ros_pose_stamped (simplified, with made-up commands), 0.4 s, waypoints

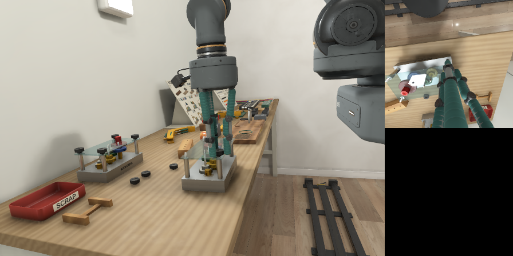R 416 99 902, 0 0 -100, -58 81 0, 24. Base. Camera 268 638 1062, 35 -92 -19, -94 -34 -8
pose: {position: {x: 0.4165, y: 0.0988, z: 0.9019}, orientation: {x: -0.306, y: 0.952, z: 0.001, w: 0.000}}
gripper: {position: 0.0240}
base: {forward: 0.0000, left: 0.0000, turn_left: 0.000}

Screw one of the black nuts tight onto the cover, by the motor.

pose: {position: {x: 0.4165, y: 0.0988, z: 0.9003}, orientation: {x: -0.305, y: 0.952, z: 0.002, w: 0.000}}
gripper: {position: 0.0395}
base: {forward: 0.0000, left: -0.0007, turn_left: 0.000}
